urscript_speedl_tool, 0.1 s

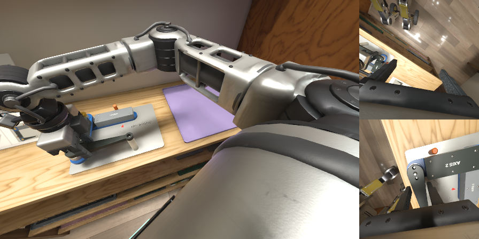R -275 337 175, 0 100 0, -33 0 94, 40. L -404 79 -92, 0 100 0, -74 0 -67, 110. Base. Head -42 50. Camera 433, 0 77 64, 100 0 0

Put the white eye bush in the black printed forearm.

speedl(in_tool([-0.024, 0.007, -0.121, 0.00, 0.00, 0.04]), a=5) # right
rq_move(162) # right
speedl(in_tool([0.000, 0.000, 0.000, 0.00, 0.00, 0.00]), a=5) # left
rq_move(0) # left
set_base([0.000, 0.000, 0.00])
set_head([0.00, 0.00])
